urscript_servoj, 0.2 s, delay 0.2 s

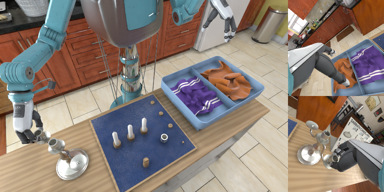R joints -19 25 50 99 29 -65 5, 245 -635 184, -1 0 -100, 72 -70 -1, 19, tips 14 31 124, 24 65 125, 7 65 125. L joints 30 1 -21 123 -3 -114 20, 448 126 372, 0 0 -100, -100 0 0, 96, tips 15 12 123, 21 -106 124, 4 -106 125. Torso joints 481. Base. Camera 702 -559 713, -46 46 -75, 69 72 2
servoj([-0.3297, 0.4308, 0.8664, 1.7288, 0.5010, -1.1376, 0.0944]) # right
rq_move(204) # right
set_thumb([0.014, 0.031, 0.124]) # right
set_index([0.024, 0.065, 0.125]) # right
set_middle([0.007, 0.065, 0.125]) # right
servoj([0.5219, 0.0162, -0.3741, 2.1387, -0.0456, -1.9889, 0.3536]) # left
rq_move(0) # left
set_thumb([0.015, 0.012, 0.123]) # left
set_index([0.021, -0.106, 0.124]) # left
set_middle([0.004, -0.106, 0.125]) # left
set_torso([0.481])
set_base([0.000, 0.000, 0.0000])

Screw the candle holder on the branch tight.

servoj([0.0412, 0.2490, 0.8152, 1.7224, -0.3262, -1.4918, 0.8512]) # right
rq_move(244) # right
set_thumb([0.019, 0.056, 0.115]) # right
set_index([0.021, 0.050, 0.120]) # right
set_middle([0.005, 0.052, 0.120]) # right
set_base([0.000, 0.000, 0.0001])
